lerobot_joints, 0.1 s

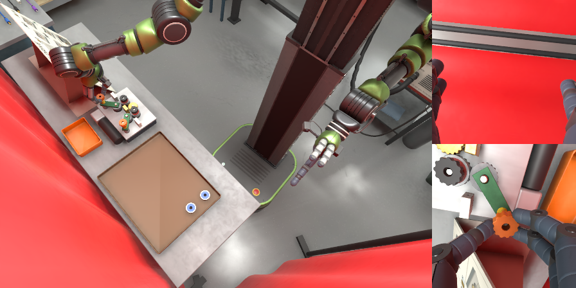R joints 32 34 47 -25 -105 -47, 520 -534 970, 9 2 -100, 97 24 10, 16, tips 0 -17 145, 12 17 146, -12 15 146. L joints -7 -55 140 -11 -32 13, 360 214 1215, 100 0 7, 7 0 -100, 126, tips 0 75 145, 12 -74 147, -12 -74 147. Torso joints 839. Base. Camera 720 166 1857, -36 -24 -90, -67 74 7
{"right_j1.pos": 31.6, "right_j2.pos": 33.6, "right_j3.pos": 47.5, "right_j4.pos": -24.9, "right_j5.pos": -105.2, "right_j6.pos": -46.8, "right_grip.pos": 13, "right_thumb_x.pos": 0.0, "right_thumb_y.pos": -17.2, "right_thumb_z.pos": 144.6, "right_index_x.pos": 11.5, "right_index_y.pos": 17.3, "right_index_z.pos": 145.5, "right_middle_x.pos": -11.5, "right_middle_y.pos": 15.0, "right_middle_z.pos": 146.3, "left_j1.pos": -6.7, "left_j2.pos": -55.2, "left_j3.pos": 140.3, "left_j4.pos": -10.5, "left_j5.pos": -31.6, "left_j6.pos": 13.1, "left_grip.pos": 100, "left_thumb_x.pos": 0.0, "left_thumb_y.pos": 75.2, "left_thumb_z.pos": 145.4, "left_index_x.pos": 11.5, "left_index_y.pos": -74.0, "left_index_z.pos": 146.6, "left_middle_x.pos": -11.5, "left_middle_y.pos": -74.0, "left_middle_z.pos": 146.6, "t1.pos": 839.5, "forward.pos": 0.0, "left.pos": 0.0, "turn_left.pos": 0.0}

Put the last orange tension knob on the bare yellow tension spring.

{"right_j1.pos": 34.1, "right_j2.pos": 37.6, "right_j3.pos": 40.3, "right_j4.pos": -7.7, "right_j5.pos": -111.9, "right_j6.pos": -13.1, "right_grip.pos": 1, "right_thumb_x.pos": 0.0, "right_thumb_y.pos": -0.6, "right_thumb_z.pos": 138.3, "right_index_x.pos": 11.5, "right_index_y.pos": 3.6, "right_index_z.pos": 140.5, "right_middle_x.pos": -11.5, "right_middle_y.pos": 0.3, "right_middle_z.pos": 140.7, "left_j1.pos": -6.6, "left_j2.pos": -55.2, "left_j3.pos": 140.3, "left_j4.pos": -10.3, "left_j5.pos": -31.6, "left_j6.pos": 12.8, "left_grip.pos": 100, "left_thumb_x.pos": 0.0, "left_thumb_y.pos": 75.2, "left_thumb_z.pos": 145.4, "left_index_x.pos": 11.5, "left_index_y.pos": -74.1, "left_index_z.pos": 146.5, "left_middle_x.pos": -11.5, "left_middle_y.pos": -74.1, "left_middle_z.pos": 146.5, "t1.pos": 839.4, "forward.pos": 0.0, "left.pos": -0.1, "turn_left.pos": 0.0}
